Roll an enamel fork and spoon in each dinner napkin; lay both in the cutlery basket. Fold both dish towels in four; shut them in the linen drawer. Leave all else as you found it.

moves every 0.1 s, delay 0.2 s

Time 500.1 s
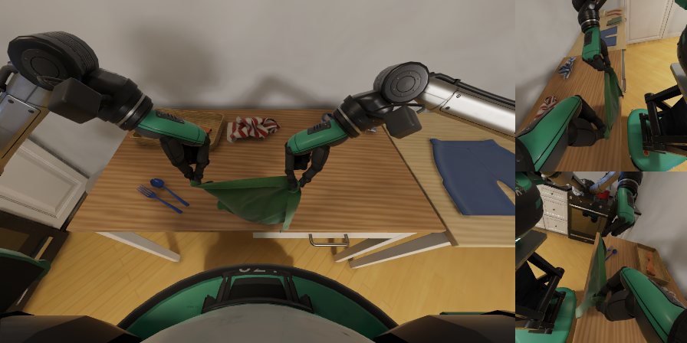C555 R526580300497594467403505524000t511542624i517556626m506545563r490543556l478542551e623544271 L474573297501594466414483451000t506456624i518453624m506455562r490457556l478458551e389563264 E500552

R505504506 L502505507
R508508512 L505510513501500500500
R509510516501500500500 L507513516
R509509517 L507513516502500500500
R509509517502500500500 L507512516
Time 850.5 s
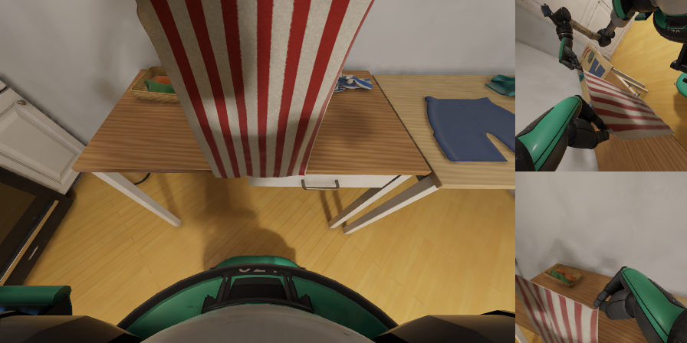C558 R540512323442580517499479598000t507546622i518541622m506545563r490543556l478542551e615549278 L469515323500594535400499502000t514462626i517449626m507455563r490457556l478459551e399533285 E500552

R501502516499500500500 L500503516
R500501518 L500502517
R500500518499500500500 L500501517499500501500
R500501518 L500501517
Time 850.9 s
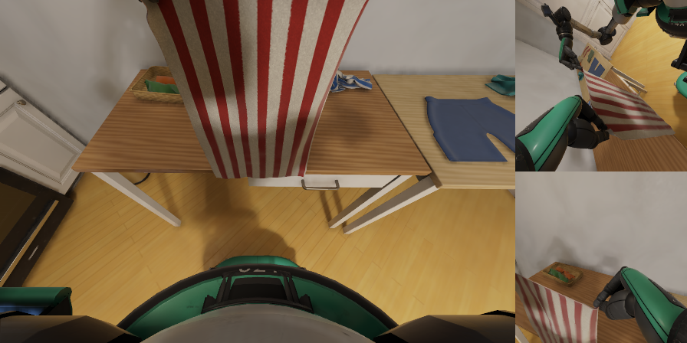C558 R540514328443580515499480598000t507546622i518541622m506545563r490543556l478542551e614550279 L469517328500594533400499502000t514462626i517449626m507455563r490457556l478459551e400534287 E500552

R500501517499500500500 L499502517499500500500
R500501517499500500500 L499502518
R500500516 L500502516e504497503
R501500511 L500501510
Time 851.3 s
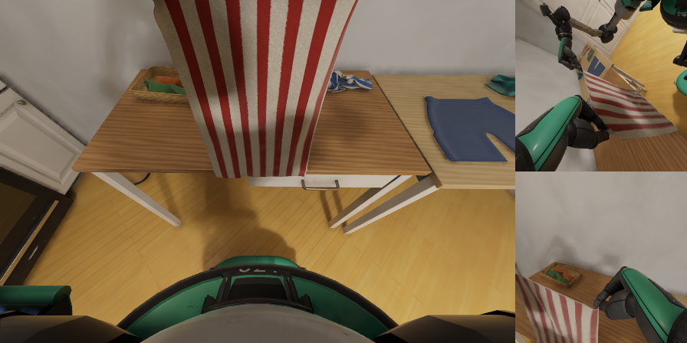C558 R539515335443581514499482598000t507546622i518541622m506545563r490543556l478542551e612550281 L469518335499595531400499502000t514462626i517449626m507455563r490457556l478459551e403533289 E500552

L500500504500499500500
hold
L500499499500500500500
hold
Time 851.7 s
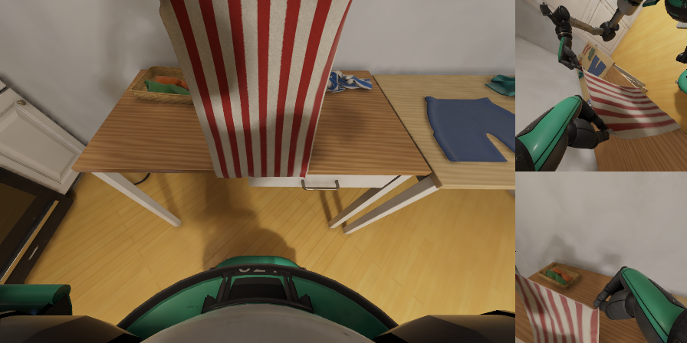C558 R540515340443581514499483598000t507546622i518541622m506545563r490543556l478542551e611550283 L469519340500595531400499502000t514462626i517449626m507455563r490457556l478459551e405533290 E500552

R500500500
L499500500
hold
R501500501 L500500500
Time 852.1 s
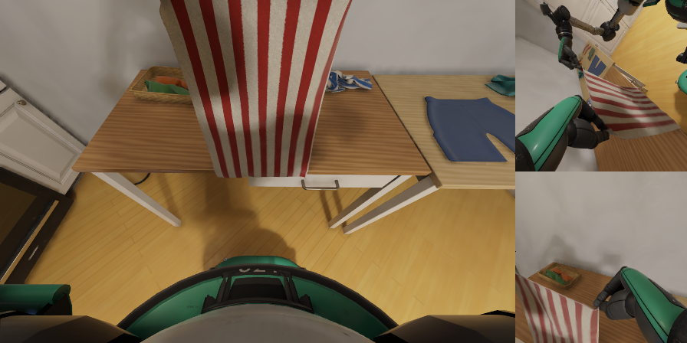C558 R539515340443581514499482598000t507546622i518541622m506545563r490543556l478542551e611550283 L469518340500595531400499502000t514462626i517449625m507455563r490457556l478459551e405532290 E500552

R501502506 L500502505
R502505511 L501505511
R502507514 L501506514
R502508515 L501506514
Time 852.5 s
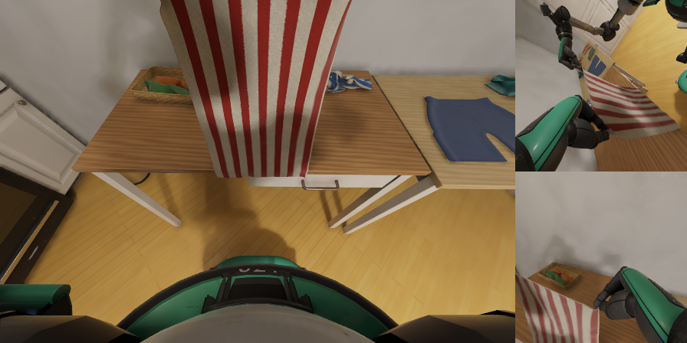C558 R540516341443581514499482598000t507546622i518541622m506545563r490543556l478542551e611550283 L469519340500595531400499502000t514462626i517449626m507455563r490457556l478459551e405533290 E500552

R502508515 L500505514
R501508514 L500506514
R501507514 L500506514
R501507514 L501506514
